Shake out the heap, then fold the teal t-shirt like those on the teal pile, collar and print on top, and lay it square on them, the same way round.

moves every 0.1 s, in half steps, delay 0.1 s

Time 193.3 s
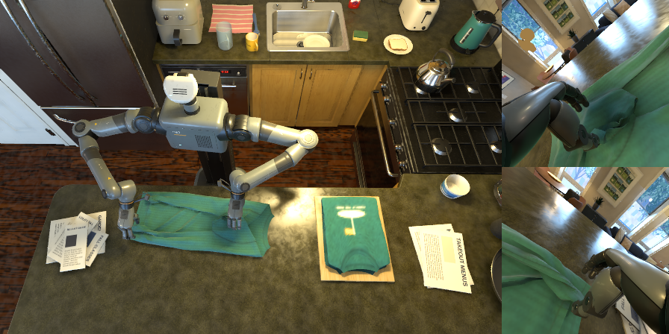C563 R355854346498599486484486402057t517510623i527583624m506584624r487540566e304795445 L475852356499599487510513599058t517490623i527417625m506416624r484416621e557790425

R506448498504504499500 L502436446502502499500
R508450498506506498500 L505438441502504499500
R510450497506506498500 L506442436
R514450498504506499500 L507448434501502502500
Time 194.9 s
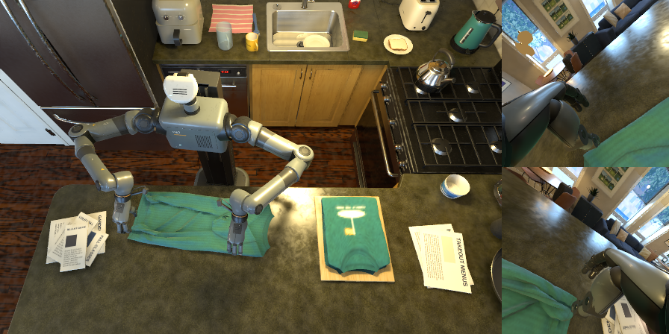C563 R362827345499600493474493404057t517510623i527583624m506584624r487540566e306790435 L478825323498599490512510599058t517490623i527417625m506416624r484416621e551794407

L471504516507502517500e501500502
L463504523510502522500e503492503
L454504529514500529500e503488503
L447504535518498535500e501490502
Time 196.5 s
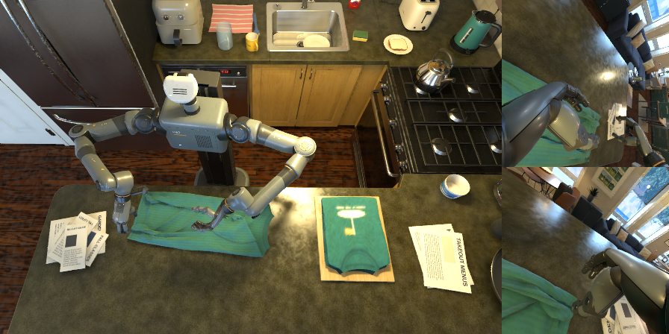C563 R362827345499600493474493404057t517510623i527583624m506584624r487540566e306790435 L438806343401506512503424565058t517490623i527417625m506416624r484416621e553783412

L516474467589456553500e503482510
L523480456591454552500e499484504
L533484439591448554500e503488505
L546482419588442557500e500492500
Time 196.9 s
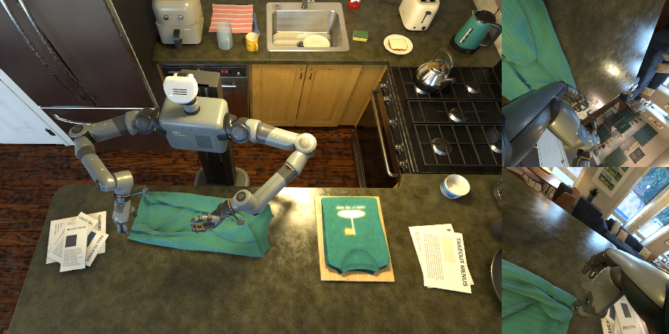C563 R362827345499600493474493404057t517510623i527583624m506584624r487540566e306790435 L441799333409473468526404508058t517490623i527417625m506416624r484416621e553779413

L562478398585432562500e497492495
L576478384584424564500
L589484385580420567500
L591494399578420568500
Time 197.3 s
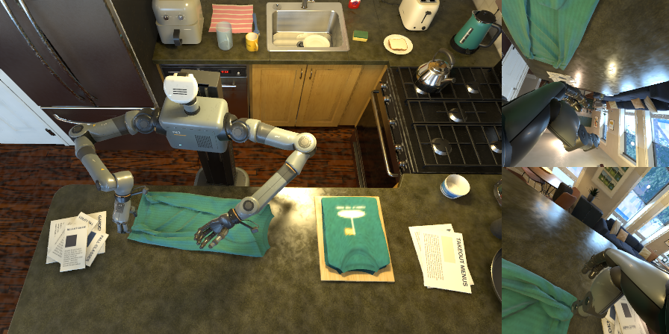C563 R362827345499600493474493404057t517510623i527583624m506584624r487540566e306790435 L456795310453480414571434476058t517490623i527417625m506416624r484416621e553777412

L586508421577426568500
L577520442574428567500
L567530463571432564500
L551536482568438560500
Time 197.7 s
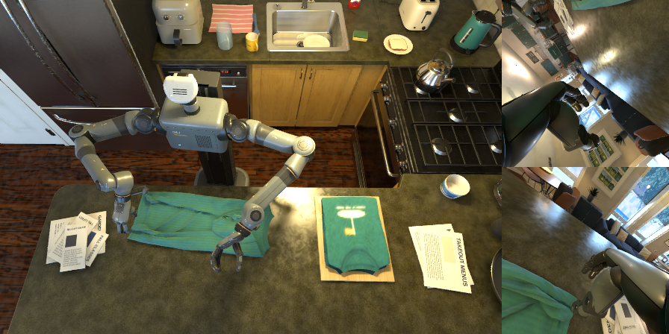C563 R362827345499600493474493404057t517510623i527583624m506584624r487540566e306790435 L477799291508528404599488504058t517490623i527417625m506416624r484416621e551778408

L534536497565442557500
L521536509564446551500
L511532518558452544500e492492486
L504528524552458540500
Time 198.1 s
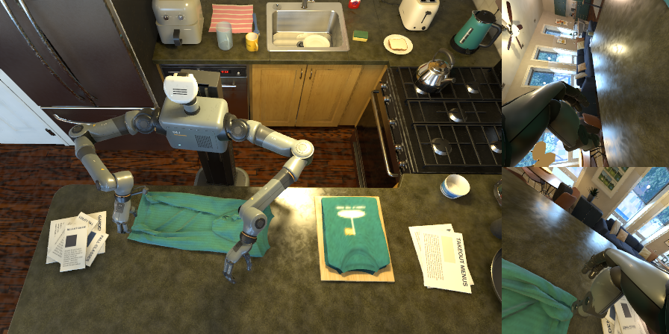C563 R362827345499600493474493404057t517510623i527583624m506584624r487540566e306790435 L486809291521577439585516550058t517490623i527417625m506416624r484416621e549778403

L497522528548462533500
L493518529543468528500
L491514527537474523500
L490510525530478519500
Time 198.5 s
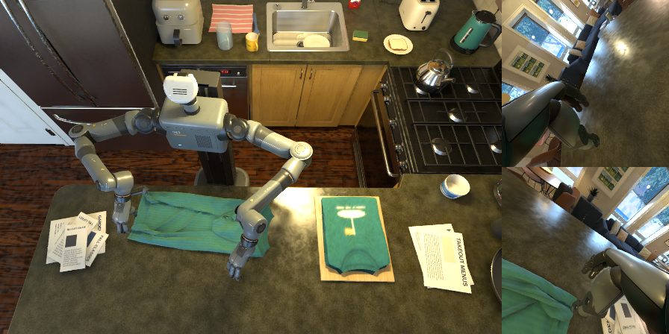C563 R362827345499600493474493404057t517510623i527583624m506584624r487540566e306790435 L486815298510597477562511577058t517490623i527417625m506416624r484416621e547777401

L493506521525482514500
L494504516519488509500
L494502510512494505500
hold
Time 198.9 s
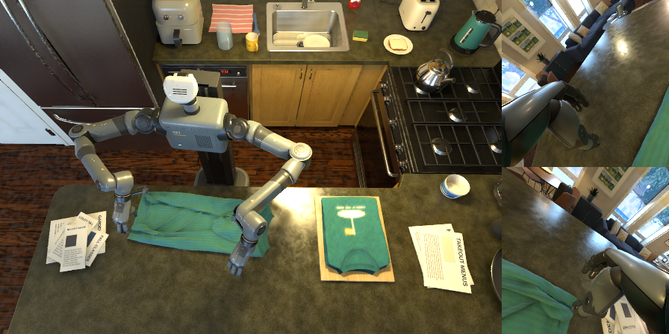C563 R362827345499600493474493404057t517510623i527583624m506584624r487540566e306790435 L484817303501600498550501587058t517490623i527417625m506416624r484416621e546777399

hold
L501500502500500500500
hold
hold
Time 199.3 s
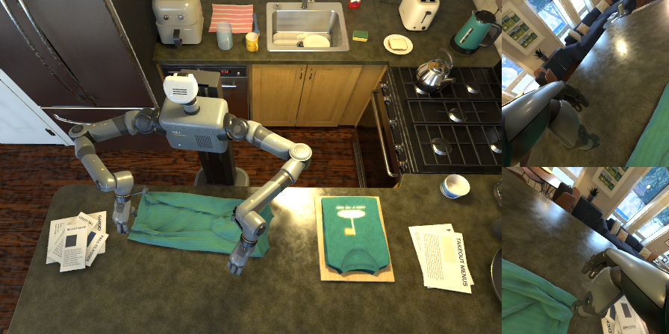C563 R362827345499600493474493404057t517510623i527583624m506584624r487540566e306790435 L483818304500600500549500587058t517490623i527417625m506416624r484416621e546777399

R513500494
R528500490
R543498484502502499500
R557498480
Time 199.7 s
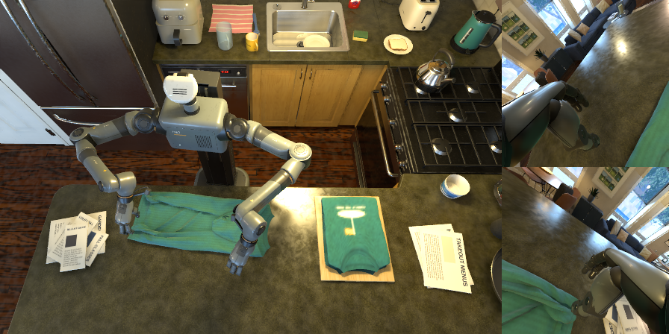C563 R366827344499600493474493404057t517510623i527583624m506584624r487540566e307792432 L483817304500600500549500587058t517490623i527417625m506416624r484416621e546777399

R570496475
R580496472502502501500
R581496472
R581496470502500499500e562516423
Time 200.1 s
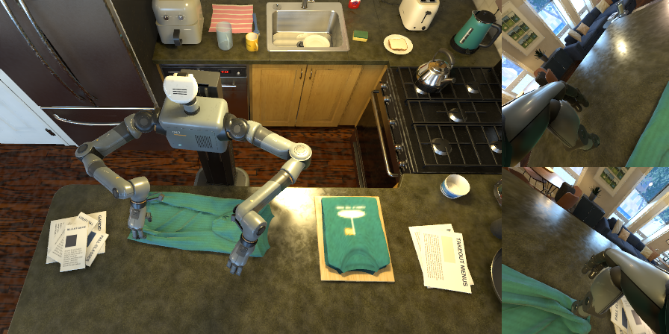C563 R382827338499600495472495404057t517510623i527583624m506584624r487540566e315797415 L483817304500600500549500587058t517490623i527417625m506416624r484416621e546777399

R581496472502500499500e562516431
R581496472502502499500
R581496472
R583498471502500499500e566482445 L500500500
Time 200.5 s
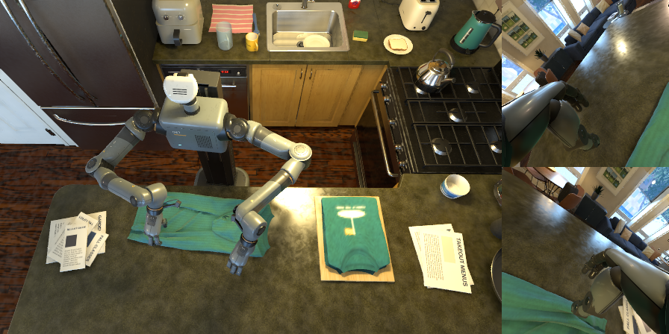C563 R400826331499600497471497404057t517510623i527583624m506584624r487540566e329800399 L483817304500600500549500587058t517490623i527417625m506416624r484416621e546777399

R581498472e566474451 Le500494500
R580496472501502498500e571476456
R572496476501502498500e563470464
R563496479e553474473
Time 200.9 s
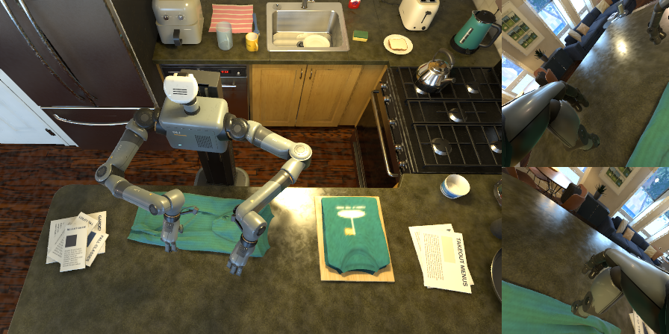C563 R418826324499600500470499405057t517510623i527583624m506584624r487540566e344795387 L483818304500600500549500587058t517490623i527417625m506416624r484416621e546776399

R547496483500500500500e541486483
R532500489e530496490
R515500496499500498500e513494494
Re502500499
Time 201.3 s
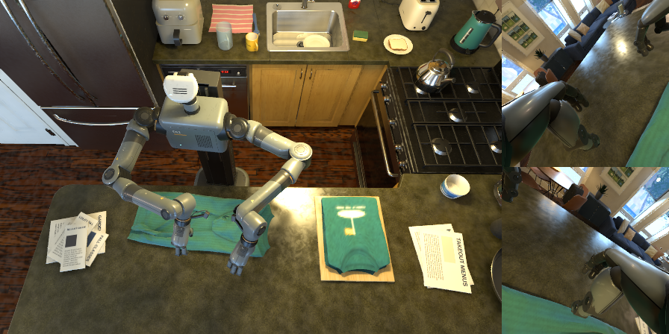C563 R428825321499600500470500405057t517510623i527583624m506584624r487540566e354791383 L483818304500600500549500587058t517490623i527417625m506416624r484416621e546776399

hold
hold
hold
hold
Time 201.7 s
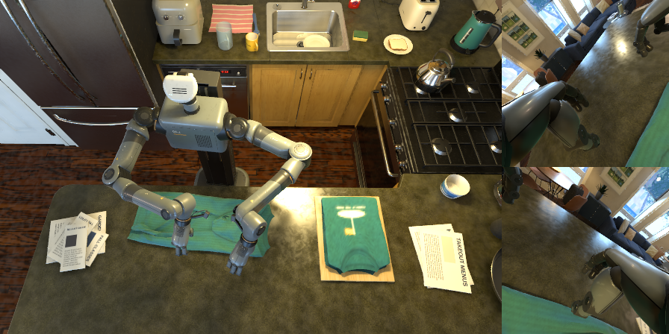C563 R427825321500600500470500405057t517510623i527583624m506584624r487540566e355791383 L483818304500600500549500587058t517490623i527417625m506416624r484416621e546776399

B496500495
B486500481
L497496503 B474501465
R494494510 B467501457
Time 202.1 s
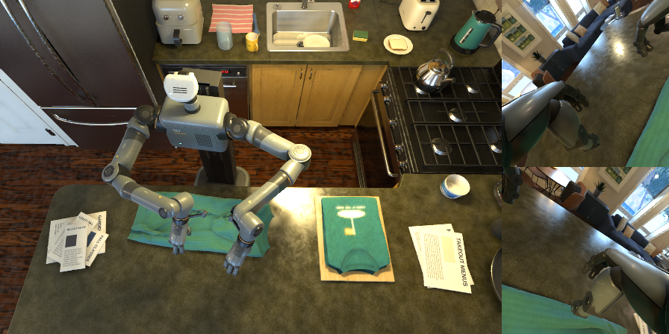C563 R422826324500600500466500406057t517510623i527583624m506584624r487540566e353791387 L478819305500600500553500585058t517490623i527417625m506416624r484416621e545776399

B469501462
B479500475
B492500491
R508508483 L508512485 B500500497
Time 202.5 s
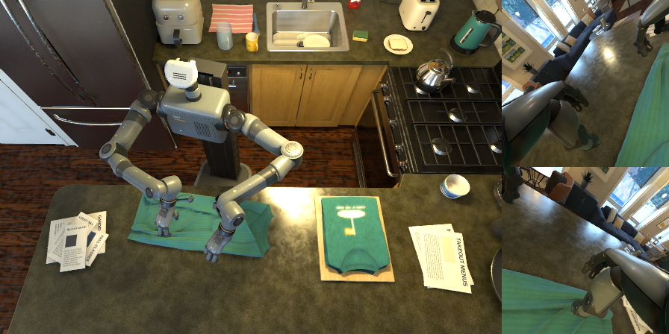C563 R409824341500600499456499410057t517510623i527583624m506584624r487540566e346791410 L461816316500600499561501579058t517490623i527417625m506416624r484416621e538776398

B502500488
B501500476
R492494510 L490492509 B500500466
R491494511 B500500460
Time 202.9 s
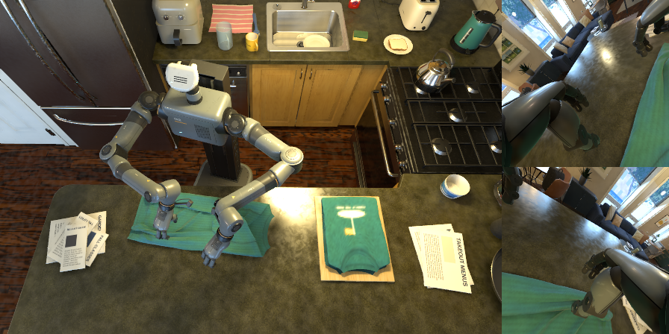C563 R405825338500600500453500412057t517510623i527583624m506584624r487540566e345791412 L456818312500600500564500577058t517490623i527417625m506416624r484416621e536776396

B500500454
R501504496 B500500449
B500500444
L498500501 B500500439
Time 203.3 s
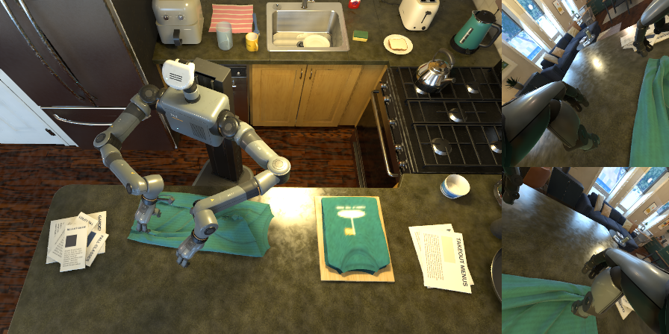C563 R384825345500600500441500419057t517510623i527583624m506584624r487540566e336791425 L431818311500600500575500566058t517490623i527417625m506416624r484416621e523776383

B500500434
R497498505 B500500429
L498498501 B501500425
R500500500 B501500421
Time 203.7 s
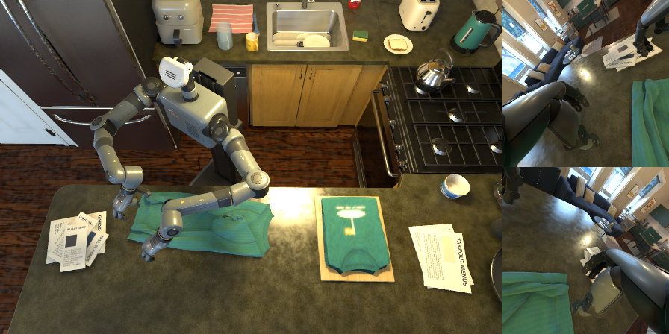C563 R357825360500600500426500433057t517510623i527583624m506584624r487540566e326791446 L396817317500600500587500550058t517490623i527417625m506416624r484416621e502776368

B500500419
B500500417
R499498504500502500500 B500500417
B500500417
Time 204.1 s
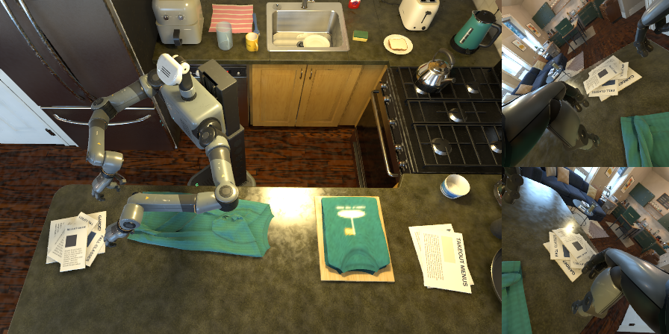C563 R329825383500600500411500454057t517510623i527583624m506584624r487540566e321791474 L356818331500600500596500527058t517490623i527417625m506416624r484416621e472776355

B500500418
L500500500 B501500420
B501500422
B500500424
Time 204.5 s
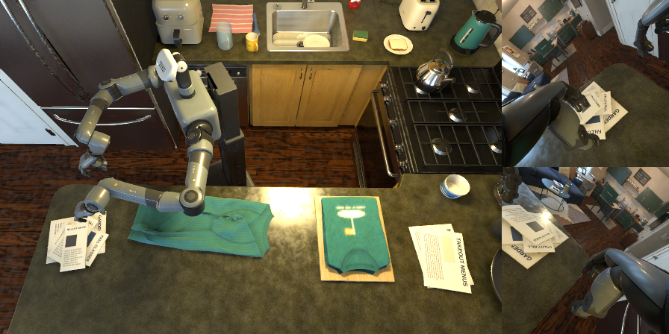C563 R308825412500600500403500478057t517510623i527583624m506584624r487540566e323791503 L322817356500600500600500502058t517490623i527417625m506416624r484416621e440776350

B500500428
B500500433
B500500438
R501500498 L503500497 B500500443
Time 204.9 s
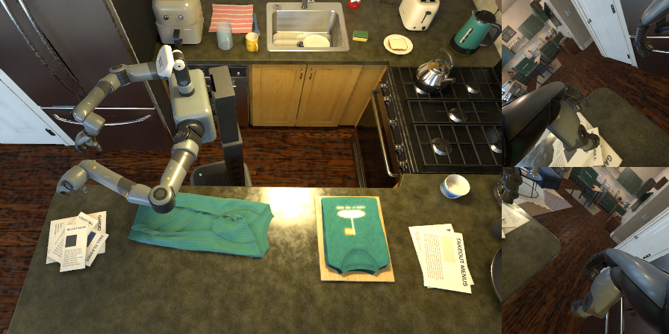C563 R296825442500600500400500499057t517510623i527583624m506584624r487540566e330791528 L297817384500600500598500481058t517490623i527417625m506416624r484416621e410776353

B500500449
B500500456
R502498499 B501500463
R501498498 B501500471
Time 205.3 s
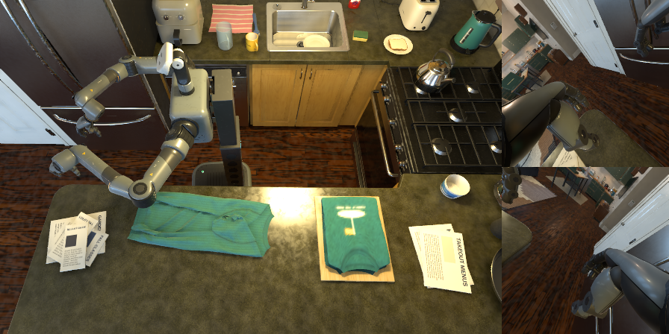C563 R292825463500600500401500514057t517510623i527583624m506584624r487540566e339791544 L284817405500600500594500466058t517490623i527417625m506416624r484416621e391776359

R501500496500498500500 L501500498 B500500478
B500500485
L503498497 B500500493
B496500499
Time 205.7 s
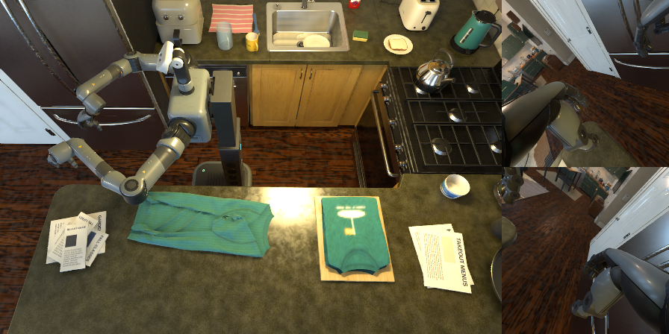C563 R291825472500600500402500519057t517510623i527583624m506584624r487540566e344791551 L280817415500600500592500461058t517490623i527417625m506416624r484416621e382776362

B486500501
B473500501
B461500501
B451500502
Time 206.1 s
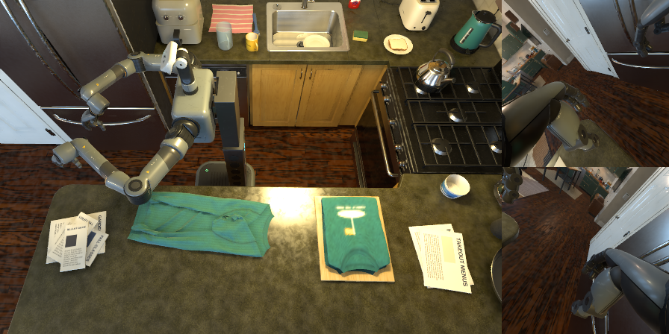C563 R297826472501600500402501520057t517510623i527583624m506584624r487540566e350791551 L287818415501600500592499460058t517490623i527417625m506416624r484416621e387776362

B444500502
B440500502
B438500501
B438500500
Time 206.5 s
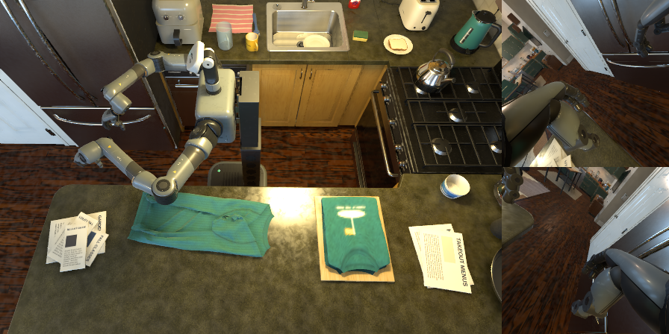C563 R324825471500600500402500519057t517510623i527583624m506584624r487540566e374791550 L314817414500600500592500461058t517490623i527417625m506416624r484416621e411776362

B442500500
B449500500
B458500500
B467500500
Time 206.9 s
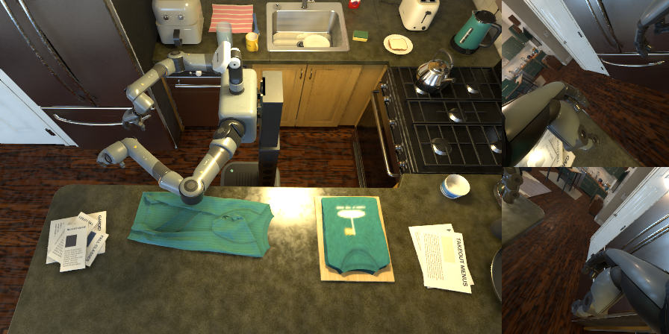C563 R350824471500600500402500519057t517510623i527583624m506584624r487540566e399791550 L339817413499600500592501461058t517490623i527417625m506416624r484416621e437776361

B480500500
L494504500 B493500501
B499500509
B501500523
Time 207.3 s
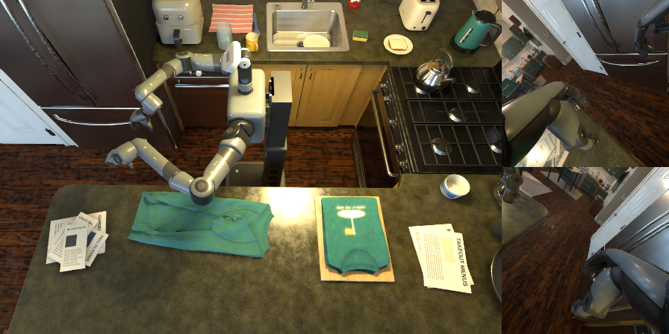C563 R356825470500600500402500519057t517510623i527583624m506584624r487540566e409791550 L346817412499600500592500461058t517490623i527417625m506416624r484416621e447776361

R499500496 L499502496 B501500540
L506498492 B500500554
R506496492 B500500564
L505498497500498500500 B500500569
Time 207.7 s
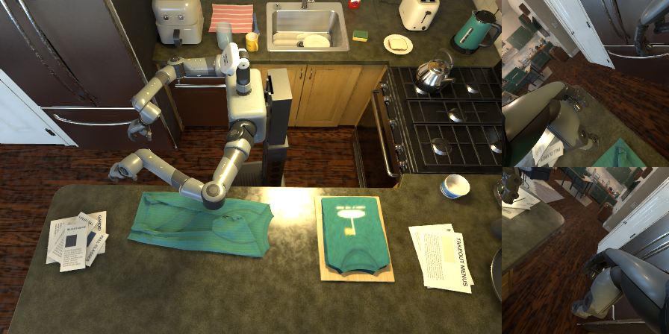C563 R358825451500600500400500506057t517510623i527583624m506584624r487540566e402791539 L355818392500600500596500473058t517490623i527417625m506416624r484416621e460776356

R500500500 B500500569
L499500502500500500500 B500500565
R501500502 B500500558
B500500546
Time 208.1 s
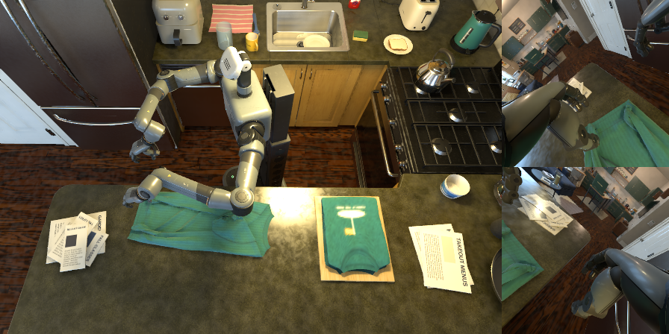C563 R367825422500600500401500485057t517510623i527583624m506584624r487540566e392791517 L377818364500600500600500494058t517490623i527417625m506416624r484416621e487776350

R501500502 L501500502 B500500532
R497500505 L497500505 B500500516
R494500508 L494500508
hold
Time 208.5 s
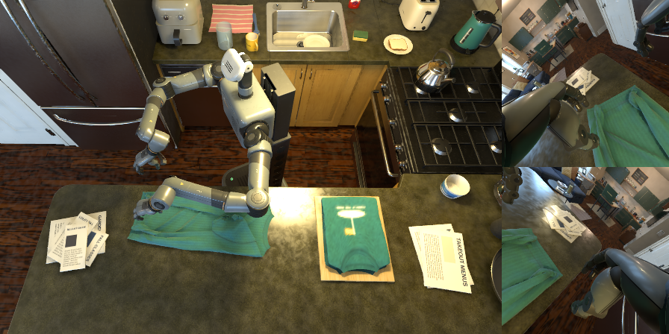C563 R373825411500600500403500477057t517510623i527583624m506584624r487540566e388791505 L387818354500600500600500503058t517490623i527417625m506416624r484416621e501776349

R499500502
hold
hold
hold
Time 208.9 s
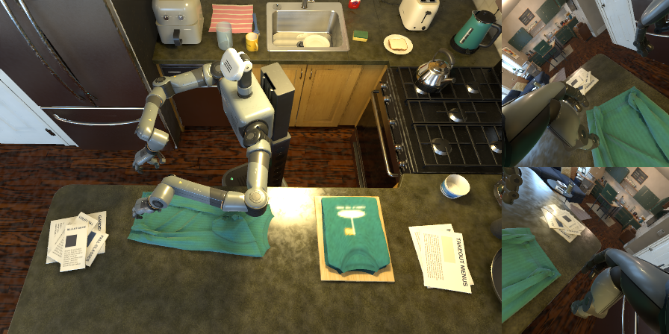C563 R372825412500600500403500477057t517510623i527583624m506584624r487540566e388791506 L386818355500600500600500502058t517490623i527417625m506416624r484416621e500776349

hold
L496500501
R501502498 L487506497500502500500
R502504491500498500500 L475512492500504500500
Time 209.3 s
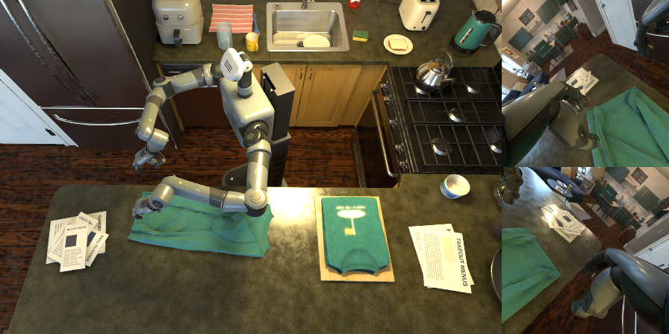C563 R372825412500600500403500478057t517510623i527583624m506584624r487540566e388791506 L386818355500600500600500502058t517490623i527417625m506416624r484416621e500776349

R500508484500496500500 L461520486500506500500
R497512480500494500500 L447528481500510500500
R494520477500494500500 L437538480500512500500
R493528475500494500500 L435544480498512501500
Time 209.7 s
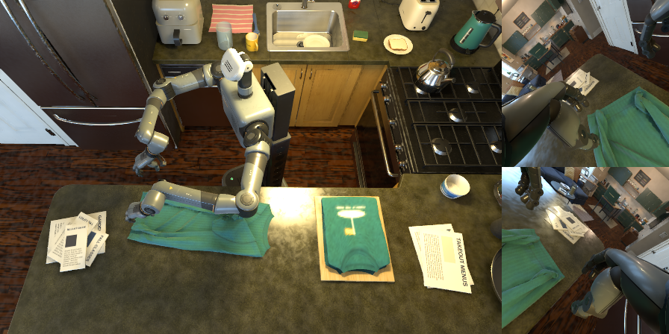C563 R372827408500600500403500474057t517510623i527583624m506584624r487540566e389791504 L376823352501600500600499496058t517490623i527417625m506416624r484416621e491781350

R492534471500492500500 L439550481499512502500
R490538472500492500500 L445552482499512502500
R488540470498494501500 L454554483498512501500
R485544469498494501500 L459556486500512500500
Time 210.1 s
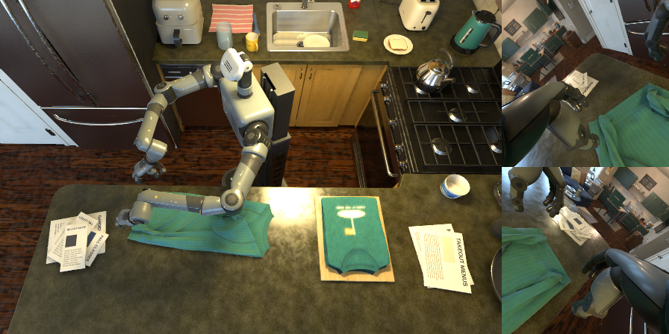C563 R370835402500600501405500469057t517510623i527583624m506584624r487540566e390794500 L363834348501600500599499487058t517490623i527417625m506416624r484416621e477788353

R479552468 L461560488501510502500
R475558469498496501500 L466562489499508502500
R473560470e518528474 L475560490498508501500
R474556472498498501500 L481552493498506501500
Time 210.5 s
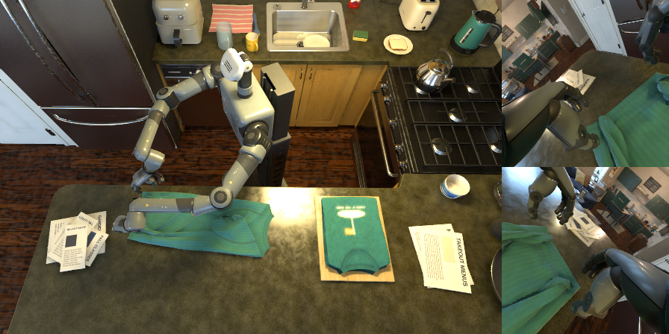C563 R365847395500600500406500466057t517510623i527583624m506584624r487540566e393797494 L356848345501600500598500479058t517490623i527417625m506416624r484416621e465794360

R480544480 L489540497499504502500
R486530487500498500500 L496528499
R492516494 L499514498500502500500
hold
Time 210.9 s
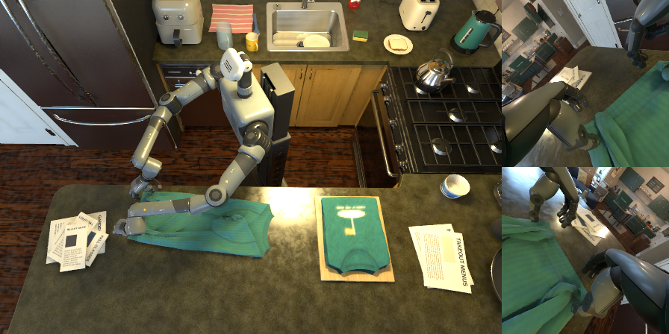C563 R361856391501600501407501464057t517510623i527583624m506584624r487540566e397801489 L353856344500600500597500476058t517490623i527417625m506416624r484416621e460798364

hold
hold
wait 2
L500498500
hold
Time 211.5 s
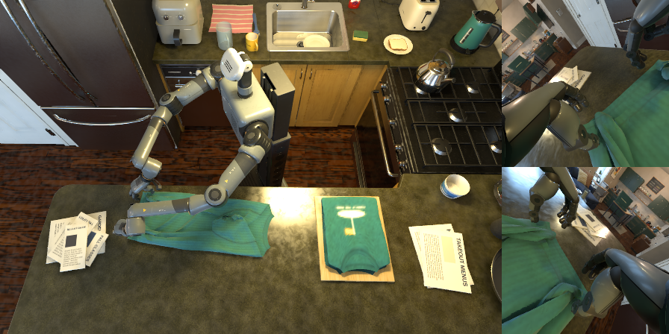C563 R361856391500600500407500464057t517510623i527583624m506584624r487540566e397801489 L353856344500600500597500475058t517490623i527417625m506416624r484416621e459798365

L498498501
hold
hold
hold
R499518498 L504518499
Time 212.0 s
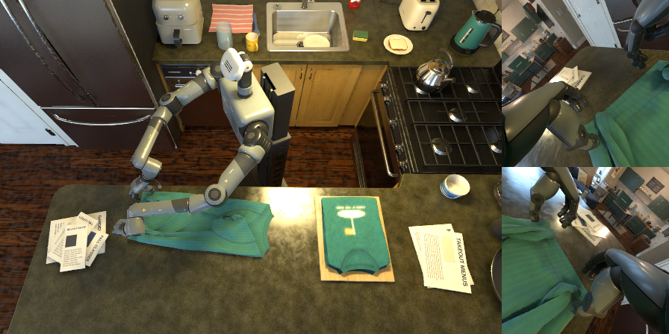C563 R361856391500600500407500464057t517510623i527583624m506584624r487540566e397801489 L353856344500600500597500475058t517490623i527417625m506416624r484416621e459798365

R498534494499500502500 L506534500
R500526494 L504528501
R501508498500500500500
hold
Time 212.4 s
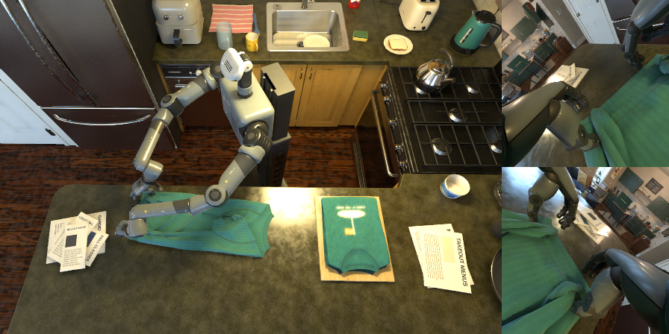C563 R360861390499600500407499464057t517510623i527583624m506584624r487540566e398803488 L354861344500600500597500475058t517490623i527417625m506416624r484416621e459800365

hold
hold
hold
R500502500e498492499 L499504498
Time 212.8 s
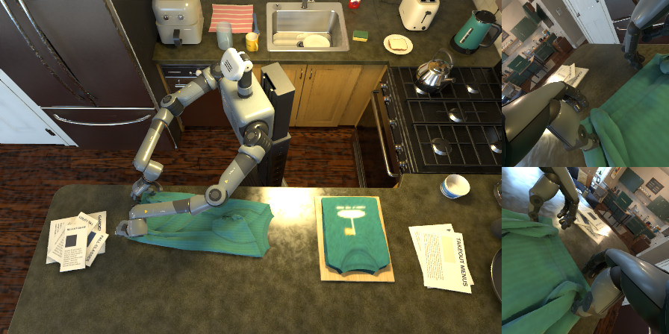C563 R361861390500600500407500464057t517510623i527583624m506584624r487540566e398803487 L354861344500600500597500475058t517490623i527417625m506416624r484416621e459800365

R500506500e498492499 L500508500e498496501
R500510500e499496498 L501510502
R500512500e501498498 L500508500
R500510500e501498498 L500510500
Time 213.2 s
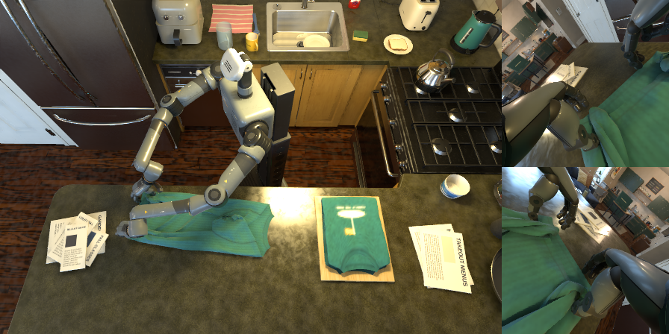C563 R361862390500600500407500464057t517510623i527583624m506584624r487540566e398802487 L354862344500600500597500475058t517490623i527417625m506416624r484416621e459800365

R500510500e500496500 L500510500
R500512500 L500512500
R500500500 L500498500
hold
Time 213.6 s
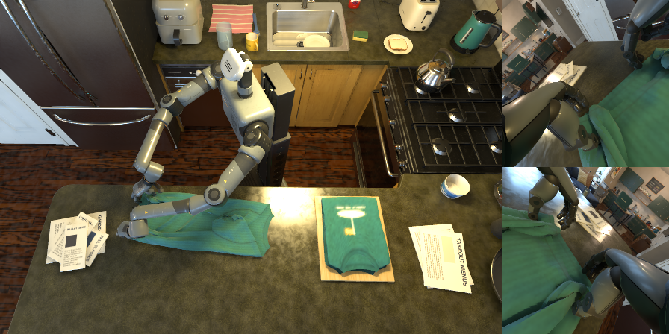C563 R361864390500600500407500464058t516510623i527583624m506584624r487540566e398801487 L354864344500600500597500475058t517490623i527417625m506416624r484416621e459801366

Rt501500500
hold
L500500500
hold
R499502502
L498502501
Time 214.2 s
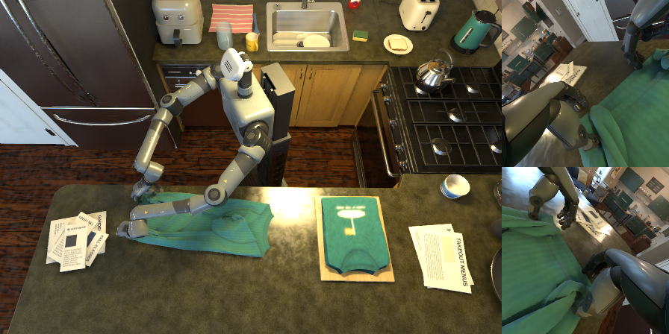C563 R361864390500600500407500464058t517510623i527583624m506584624r487540566e398801487 L354864344500600500597500475058t517490623i527417625m506416624r484416621e459801366

R500504500 L498506501
R500506500 L500506500
Rt501501501 L500506500
L500506500
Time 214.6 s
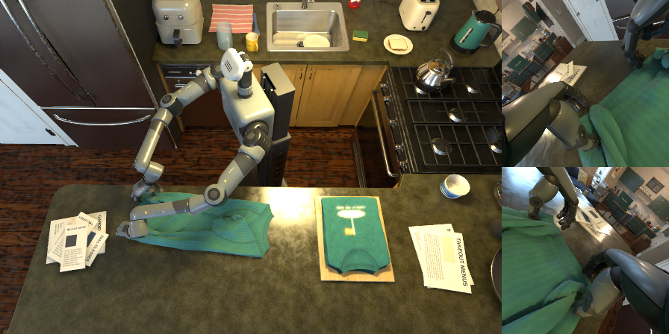C563 R360864390500600500407500464058t517510623i527583624m506584624r487540566e398801487 L354865344500600500597500475058t517491623i527417625m506416624r484416621e458801366

hold
hold
Rt500501500i500497500m500498500 Lt500497500i500502499m500502500r500502500
Rt500503499i499494500m500495500 Lt500494500i500504499m500505500r500505500
Li500505500
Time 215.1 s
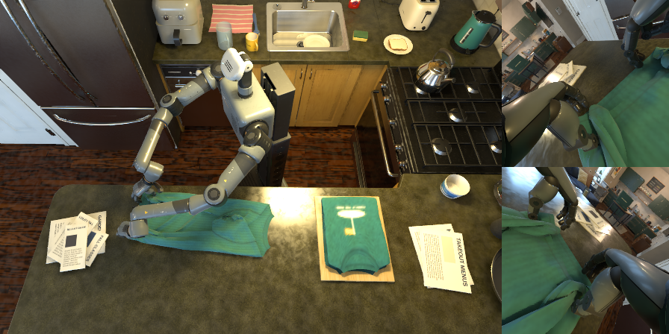C563 R361864390500600500407500464055t517511624i527582624m506583624r487540566e398801487 L354865344500600500597500475056t516490623i527418624m506417624r484417621e458801366

Rt500504500i500495500m500495500 Li500505500m500505500r500505500
Rt500505500i500495500m500495500 Lt500495500i500505500m500505500r500505500
Ri500495500m500495500 Li500505500m500505500r500505500
Rt500505500i500496500m500495500 Lt501495500i500504500m500505500r500505500
